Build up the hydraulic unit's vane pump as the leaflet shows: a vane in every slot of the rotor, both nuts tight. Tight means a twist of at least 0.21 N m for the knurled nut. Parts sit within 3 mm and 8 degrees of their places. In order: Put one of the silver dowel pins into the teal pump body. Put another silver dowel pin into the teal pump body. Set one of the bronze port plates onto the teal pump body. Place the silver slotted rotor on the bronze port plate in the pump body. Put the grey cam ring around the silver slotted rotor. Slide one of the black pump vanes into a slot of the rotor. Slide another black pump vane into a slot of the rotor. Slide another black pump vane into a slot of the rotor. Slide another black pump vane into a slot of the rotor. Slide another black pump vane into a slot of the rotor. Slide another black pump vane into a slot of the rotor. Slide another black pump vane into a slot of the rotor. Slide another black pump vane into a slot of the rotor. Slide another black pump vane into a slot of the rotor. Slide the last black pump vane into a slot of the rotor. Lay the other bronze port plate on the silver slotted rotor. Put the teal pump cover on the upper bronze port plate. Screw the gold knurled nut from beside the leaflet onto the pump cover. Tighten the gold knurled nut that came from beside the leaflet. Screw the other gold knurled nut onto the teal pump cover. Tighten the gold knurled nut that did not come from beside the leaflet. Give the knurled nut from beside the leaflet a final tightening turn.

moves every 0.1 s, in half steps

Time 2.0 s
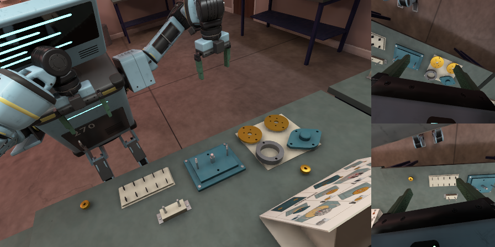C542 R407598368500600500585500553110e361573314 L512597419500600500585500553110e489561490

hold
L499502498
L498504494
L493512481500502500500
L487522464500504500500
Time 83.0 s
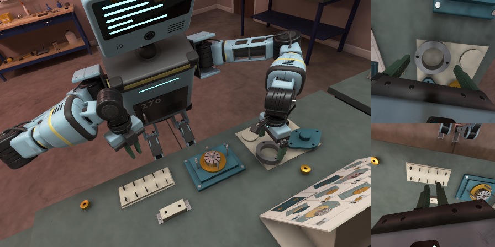C542 R436629357500600500572500570016e362591343 L554655371500600501475499597110e584592441

hold
L502500499500500500500
hold
hold
hold
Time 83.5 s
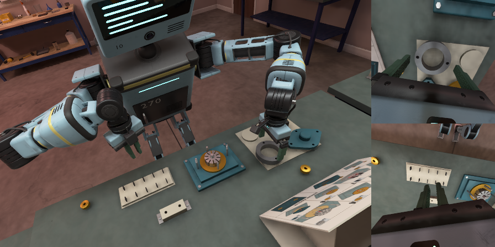C542 R436629357500600500571500570016e362591343 L554655371500600500474500597110e584593441

L500504500
L500510500
L500518500
L500522500e499500498
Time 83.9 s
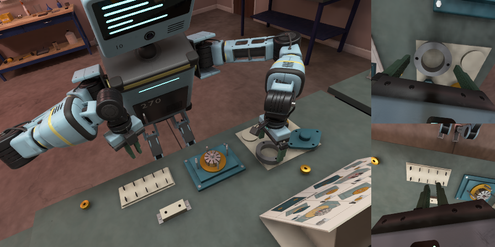C542 R436629357500600500572500570016e362591343 L554658371500600500474500597110e584594441

L502526499500498500500
L502526499
L498526501
L500514500
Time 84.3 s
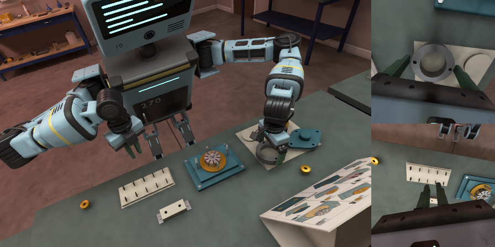C542 R436630357500600500572500570016e362591343 L554663371500600500473500596110e584595441

L500508500
hold
hold
hold
L500500500500500500460
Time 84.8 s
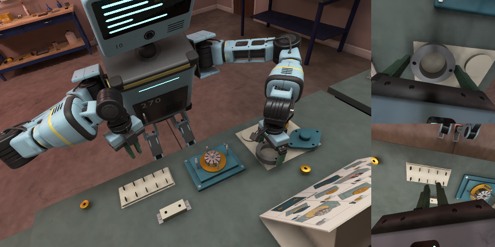C542 R436629357500600500572500570016e361591343 L554664371500600500473500596110e584595440

L500500500500500500460
L500500500500500500460
L500500500500500500490
L500500500500500500490
L500500500500500500490
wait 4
L500496500
L500490500
L500478500
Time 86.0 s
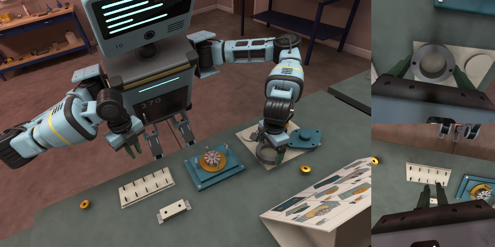C542 R436630357500600500572500570016e361591343 L554664371500600500473500596099e584595441

L499460498
L498446501
L498434501
L500432500
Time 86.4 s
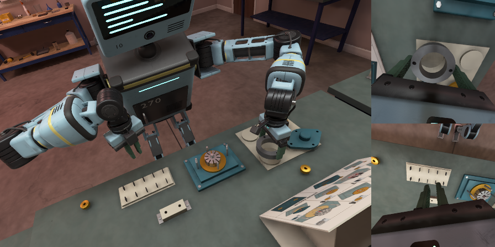C542 R436629357500600500572500570016e362591343 L554654371500600500473500596099e584592441

L497436499
L489446500e496474500
L478454498e493474492
L460468496500498500500e489480483
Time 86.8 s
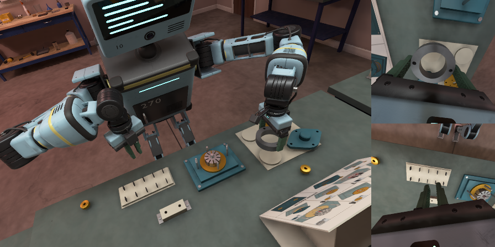C542 R436630357500600500571500570016e362591343 L552643371500600500473500596099e583587441

Re498492501 L442478494500496500500e486484473
L431490494500496500500e484488468
L425492494500496500500e482488462
L423496495500496500500e478490459
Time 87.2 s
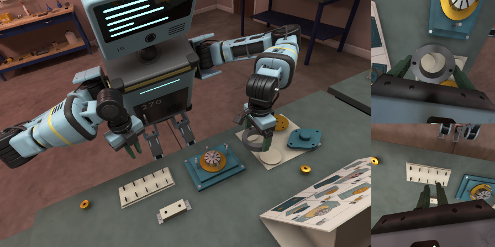C542 R436630357500600500572500570016e361590343 L540641369500600500471500596099e580585434

L423496493498494501500e476488458
L426498496500494500500e473490457
L424490492500496500500e468486454
L423496495500496500500e465490453
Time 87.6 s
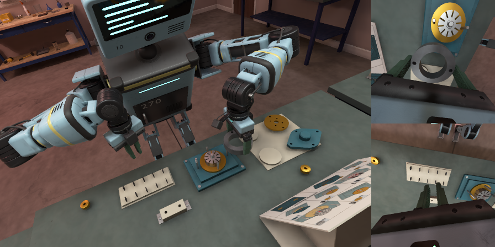C542 R436630357500600500571500570016e361590343 L522641368500600500466500594099e574582425

L423494493500496500500e464488454
L426494491500496500500e462488455
L433498493500496500500e463492458
L445502495e468494467
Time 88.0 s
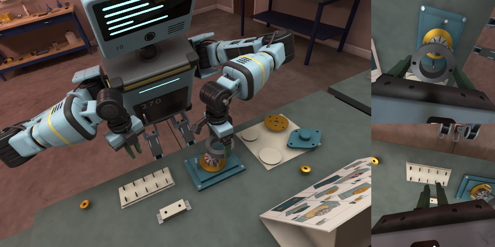C542 R436629357500600500572500570016e361590343 L508641366500600500464500593099e565580415

L459506498500498500500e476496477
L477512500e488506485
L489516500e495508491
L497516499e499506496
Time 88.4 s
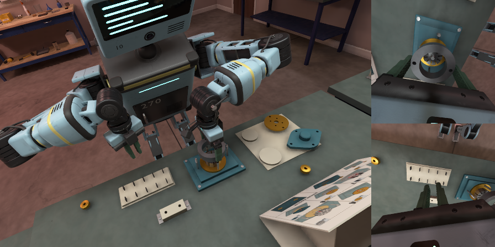C542 R436629357500600500572500570016e361589344 L500644366500600500462500593099e562581411

L500514500e502506499
L500504500e503504501
L501500502e501498502
hold
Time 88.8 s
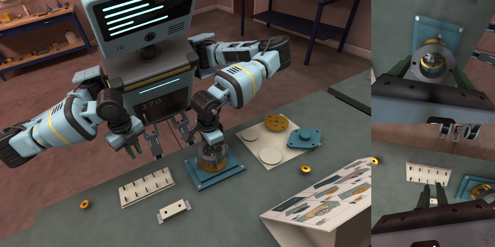C542 R436630357500600500572500570016e361590343 L500647366500600501462500593099e562583410

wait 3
L500496500
hold
L499498498
L499500498
